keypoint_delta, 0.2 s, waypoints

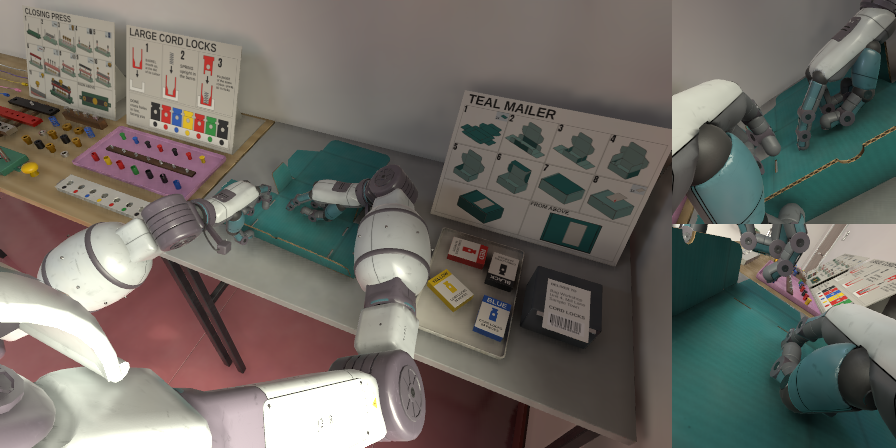R -69 763 704, -32 93 17, -82 -36 44, 0, tips 44 95 117, 40 136 150, 7 50 80. L -207 696 642, 17 93 31, -44 36 -82, 36, tips 23 -19 140, 23 -96 142, 8 -54 93. Base. Camera 1548, -2 74 67, 100 3 0

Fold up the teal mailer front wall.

R493512499514503495513506495t500500500i501477506m500500500 L507496511507495522498491513t499498499m500500501 B500499500
